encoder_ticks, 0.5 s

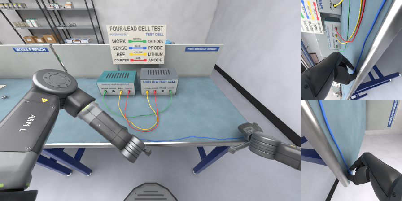R joints 95 93 -123 126 10 -68 46, 361 -530 13, 1 -71 -71, 100 2 0, 2, tips 14 34 125, 16 57 127, 6 44 75, -10 40 66, -21 39 59. L joints 101 14 -131 129 54 -109 105, 351 190 13, 0 71 -70, -100 -1 -1, 2, tips 15 -34 124, 16 -59 126, 6 -44 75, -10 -40 66, -21 -39 60. Torso joints 278. Base. Head 0 40. Camera 101 -2 522, 73 0 -68, 0 -100 0
3134,3105,646,3476,2161,1275,2574,2,14,34,125,16,57,127,6,44,75,-10,40,66,-21,39,59,3200,2206,560,3514,2664,805,3248,2,15,-34,124,16,-59,126,6,-44,75,-10,-40,66,-21,-39,60,278,0,0,2048,2047,2503

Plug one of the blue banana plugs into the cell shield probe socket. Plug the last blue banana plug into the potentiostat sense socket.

3133,3105,645,3474,2164,1276,2574,0,18,53,118,20,36,118,6,44,69,-10,40,60,-20,39,55,3200,2206,560,3513,2664,806,3247,1,16,-42,122,17,-52,123,6,-44,69,-10,-40,60,-20,-40,54,278,0,0,2048,2047,2503
